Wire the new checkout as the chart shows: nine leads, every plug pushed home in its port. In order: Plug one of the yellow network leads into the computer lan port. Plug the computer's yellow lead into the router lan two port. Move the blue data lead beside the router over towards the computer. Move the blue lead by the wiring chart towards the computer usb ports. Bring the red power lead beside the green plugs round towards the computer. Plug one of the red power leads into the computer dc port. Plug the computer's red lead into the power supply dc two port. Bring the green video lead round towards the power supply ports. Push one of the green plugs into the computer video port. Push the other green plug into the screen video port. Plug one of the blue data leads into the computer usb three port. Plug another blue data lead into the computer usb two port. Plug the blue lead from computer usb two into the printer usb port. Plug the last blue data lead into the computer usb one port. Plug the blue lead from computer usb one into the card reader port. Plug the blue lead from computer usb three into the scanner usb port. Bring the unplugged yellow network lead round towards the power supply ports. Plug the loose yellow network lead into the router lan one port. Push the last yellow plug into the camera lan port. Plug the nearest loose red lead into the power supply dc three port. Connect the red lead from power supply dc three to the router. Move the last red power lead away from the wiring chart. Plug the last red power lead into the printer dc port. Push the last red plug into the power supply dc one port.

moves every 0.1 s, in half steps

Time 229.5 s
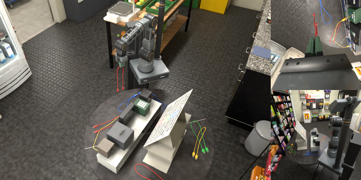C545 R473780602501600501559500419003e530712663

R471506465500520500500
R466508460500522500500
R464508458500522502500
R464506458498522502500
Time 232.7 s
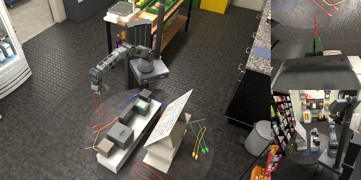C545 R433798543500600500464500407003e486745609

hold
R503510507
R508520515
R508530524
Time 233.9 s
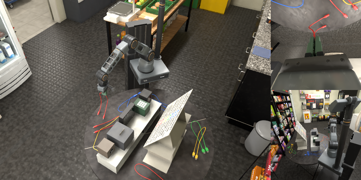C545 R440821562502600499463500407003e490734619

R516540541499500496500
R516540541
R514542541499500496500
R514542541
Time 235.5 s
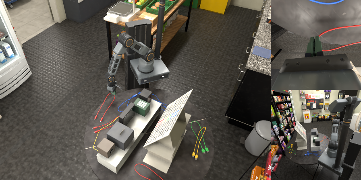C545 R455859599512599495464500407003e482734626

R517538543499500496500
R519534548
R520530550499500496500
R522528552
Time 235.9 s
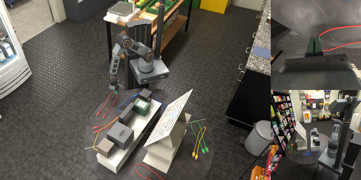C545 R459866610515599494463499407003e478737628

R522526552499500496500
R520524552
R516522549501500496500
R517520545501500496500
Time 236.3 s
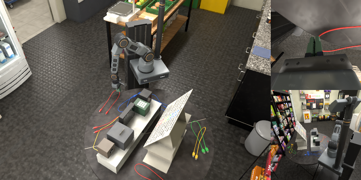C545 R463871621518598493463500407003e473739633

R516516541498500498500
R513512532498500498500
R510510524
R506506511
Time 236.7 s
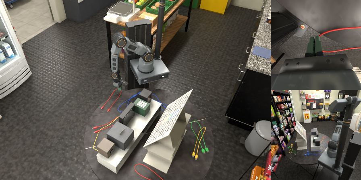C545 R466874628519598492463500407003e469741636

R502502502
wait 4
R500500500500500500519
hold
hold
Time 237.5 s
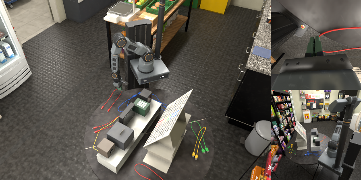C545 R466874628519598492463500407004e469742636

hold
hold
hold
hold
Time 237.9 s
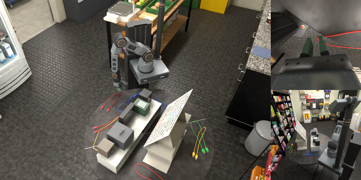C545 R466874628519598492463500407022e469742636

hold
hold
hold
R497484493498504498504
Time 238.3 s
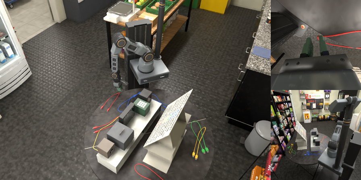C545 R466874628519598492463500407022e469742636

R494464485499508496500
R496448477497512493500
R495442469493518491505
R492454462489526490500
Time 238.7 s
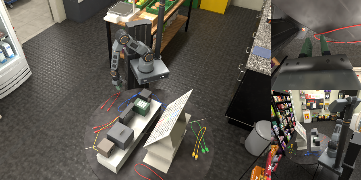C545 R465864623523597487455499411027e476734638

R490472460487530490500
R490488460485532492500
R490496460483532493500
R488498462483532493500
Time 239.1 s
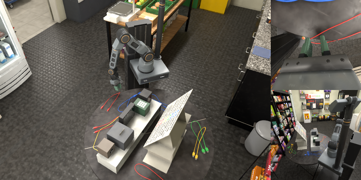C545 R463860614524593471434494425027e476733639

R486496461483534493504
R486496459485534493500
R488496460485532493500
R488496460483532493500
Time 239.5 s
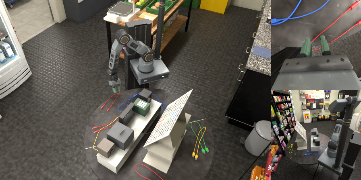C545 R460859605519587455417490445031e475735638

R486496461483534493500
R488496460485532493500
R488494460485532493500
R488494462483534493500
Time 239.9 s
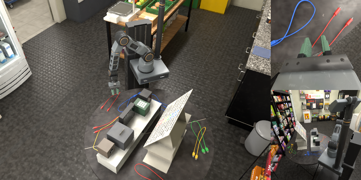C545 R457858596510580441405489469031e474737635

R488496464483532493500
R488496464485532493500
R486494463485534493500
R485494465485534493500
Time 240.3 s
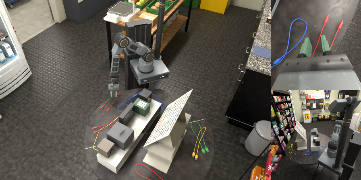C545 R454857588497572431400492496031e474739632

R484496463485532493504
R486498461483532495500
R484500459483532495500
R481504454482530497500
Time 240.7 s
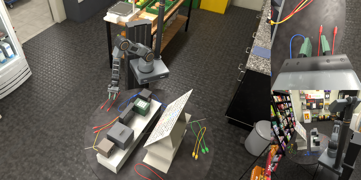C545 R450857579482563425402498521031e474742626

R480508450484528501504
R481512454485524504497
R482512459485520506500
R485512465489514504500
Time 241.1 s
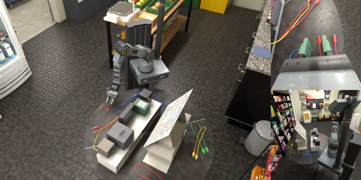C545 R446859569467553422408500539033e474749617

R488508472491510503500
R494504485
hold
hold
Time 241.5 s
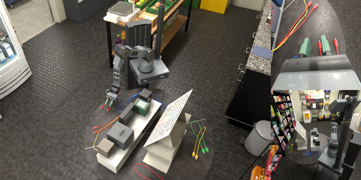C545 R444860565463550422410500543032e474752614

hold
hold
R498508502500502500503
R494518501
R494522501500502502500
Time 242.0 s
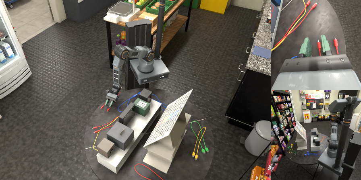C545 R443863565462550422410500544032e474754614

R493524503500502502496
R494522501
R496522499500502500492
R498522502
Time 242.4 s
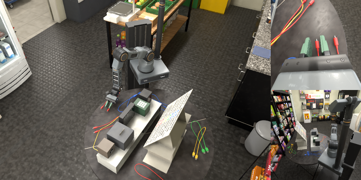C545 R442868565460550423411500545027e472759612

R500520502
R500518502
R500516500
R500512498
